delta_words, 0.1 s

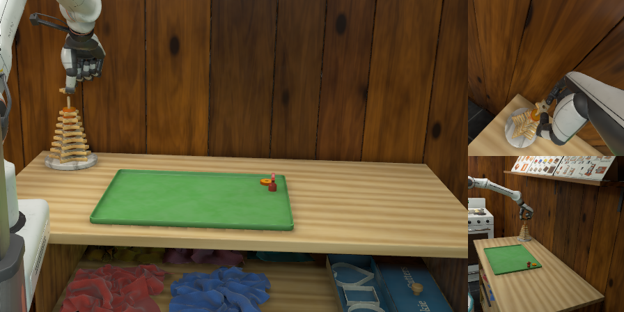R -445 368 1745, -11 99 -2, -10 1 99, 11, tips 24 44 155, 25 89 156, 9 63 91, -15 61 81, -31 59 74. Base. Camera 573, 1 29 96, 100 -3 0

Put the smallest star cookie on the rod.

R down 3 near 2 close 11t500503499i500497499m500500500r500500499l501500500 B500500500
